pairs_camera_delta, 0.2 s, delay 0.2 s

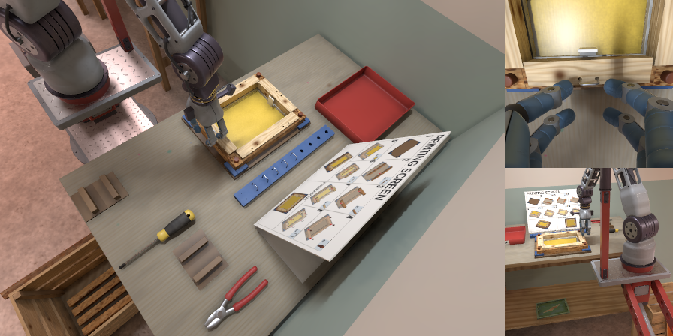R -125 -102 704, -8 41 91, 65 71 -27, 32, tips 18 -24 147, 18 24 147, -18 24 147, -18 -24 146. Base. Camera 1505, 10 -43 -90

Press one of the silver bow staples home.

position x=+1 y=-2 z=-2 rotation rx=-0.6 ry=-1.0 rz=+0.3 grip=-6 thumb thumb_x=+0 thumb_y=+4 thumb_z=+0 index index_x=+0 index_y=-4 index_z=+0 middle middle_x=+0 middle_y=-4 middle_z=+0 ring ring_x=+0 ring_y=+3 ring_z=+0 | base forward=+0 left=+0 turn_left=+0.0
